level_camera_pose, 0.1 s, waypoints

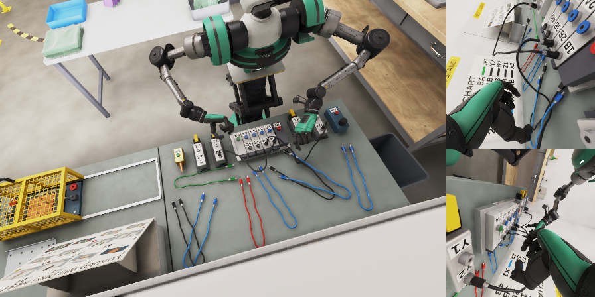R -60 850 493, 44 46 -77, 87 0 50, 11, tips 18 29 106, 17 65 107, 7 43 74, -10 40 66, -21 39 59. L 288 866 445, 29 77 -56, 79 14 60, 44, tips 15 -6 120, 15 -87 121, 6 -44 74, -10 -40 66, -21 -39 59. Base. Camera 992, -8 89 45, 100 9 0
R485713373544546423587500550011t500500500i500500500m500500500r500500500l500500500 L572716361529577444579514560044t500500500i500500500m500500500r500500500l500500500 B500500500

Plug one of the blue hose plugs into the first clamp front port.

R485712373545545423587500550012t500499500l501500499 L572717361524589461574509566043t499498500m500500499r500499500l500500499 B500499500
